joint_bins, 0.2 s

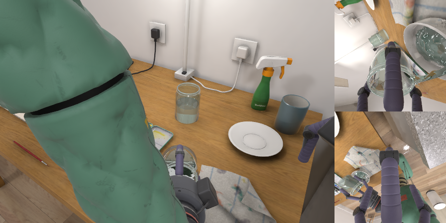R joints -8 24 14 88 -23 59 21, 551 -157 218, 0 0 -100, 0 -100 0, 102. L joints -24 30 56 92 -121 80 71, 533 96 92, 82 47 -34, -29 -17 -94, 76. Torso joints 155. Camera 246 -65 474, 68 45 -58, 55 -83 0

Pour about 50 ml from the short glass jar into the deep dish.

128 128 128 128 128 128 128 255 128 122 124 133 132 114 123 154 128
